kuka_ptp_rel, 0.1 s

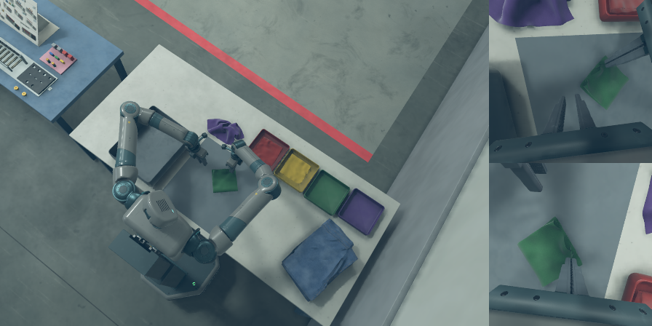R joints 94 13 -117 85 110 -70 -26, 576 -33 829, -23 -1 -97, 97 1 -23, 2. L joints 91 43 -105 122 86 -62 78, 501 127 877, 0 -26 -97, 0 -97 26, 24. Torso joints 694. Base. Camera -36 -429 2976, 30 16 -94, 58 -81 5

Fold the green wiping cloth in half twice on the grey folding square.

R: PTP_REL {A1 -0.09, A2 0.08, A3 -0.07, A4 0.17, A5 -0.14, A6 0.13, A7 0.10}
R: GRIP(0.0)
